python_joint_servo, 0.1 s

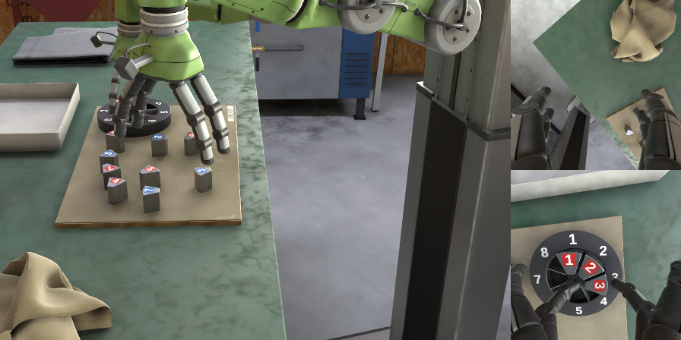R joints 30 6 44 47 145 110 -135, 517 -445 65, 10 -4 -99, -35 -94 0, 126, tips 18 -98 131, 18 104 128, -18 32 147, -18 -32 147. L joints 12 13 84 18 116 153 -127, 565 300 301, 0 0 -100, 64 -77 0, 126, tips 18 74 147, 18 -74 147, -18 -74 147, -18 74 147. Torso joints 842. Base. Camera 737 1212 739, -27 -84 -47, -95 30 1
right.servo_j([0.527, 0.098, 0.761, 0.824, 2.537, 1.923, -2.363])
right.gripper.move(0.126)
right.move_thumb(0.018, -0.098, 0.131)
right.move_index(0.018, 0.104, 0.128)
right.move_middle(-0.018, 0.032, 0.147)
right.move_ring(-0.018, -0.032, 0.147)
left.servo_j([0.210, 0.222, 1.462, 0.318, 2.022, 2.667, -2.213])
left.gripper.move(0.126)
left.move_thumb(0.018, 0.074, 0.147)
left.move_index(0.018, -0.074, 0.147)
left.move_middle(-0.018, -0.074, 0.147)
left.move_ring(-0.018, 0.074, 0.147)
torso.move(0.842)
base.move(0.000, 0.000, 0.000)

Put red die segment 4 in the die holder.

right.servo_j([0.526, 0.092, 0.773, 0.828, 2.530, 1.938, -2.369])
right.move_index(0.018, 0.104, 0.129)
